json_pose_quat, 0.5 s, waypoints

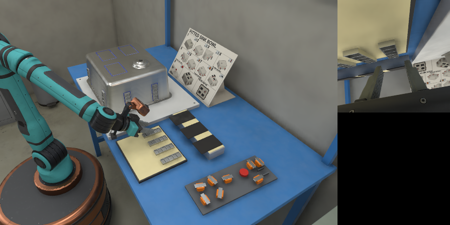R 392 -446 37, 80 -20 -56, 24 97 0, 42. Base. Camera -126 -1105 794, 55 56 -63, 71 -70 0
{"arm": {"position": [0.392, -0.446, 0.037], "rotation": [0.466, 0.109, 0.876, -0.056], "gripper": 0.042}, "base": [0.000, 0.000, 0.000]}

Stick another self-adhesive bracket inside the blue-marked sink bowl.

{"arm": {"position": [0.401, -0.447, 0.012], "rotation": [0.465, 0.109, 0.877, -0.058], "gripper": 0.041}}
